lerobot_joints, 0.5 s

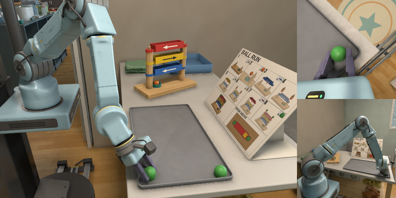R joints 38 50 -18 109 119 27 42, 457 -444 23, 47 -34 -82, -59 -81 0, 35. Torso joints 516. Base. Camera 403 -910 496, 12 89 -44, 99 -13 0
{"j1.pos": 37.9, "j2.pos": 50.4, "j3.pos": -18.0, "j4.pos": 109.1, "j5.pos": 118.6, "j6.pos": 27.4, "j7.pos": 41.8, "grip.pos": 49, "t1.pos": 515.7, "forward.pos": 0.0, "left.pos": 0.0, "turn_left.pos": 0.0}

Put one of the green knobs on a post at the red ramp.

{"j1.pos": 38.0, "j2.pos": 50.3, "j3.pos": -17.9, "j4.pos": 109.2, "j5.pos": 118.6, "j6.pos": 27.4, "j7.pos": 41.9, "grip.pos": 0, "t1.pos": 515.7, "forward.pos": 0.0, "left.pos": 0.1, "turn_left.pos": 0.0}
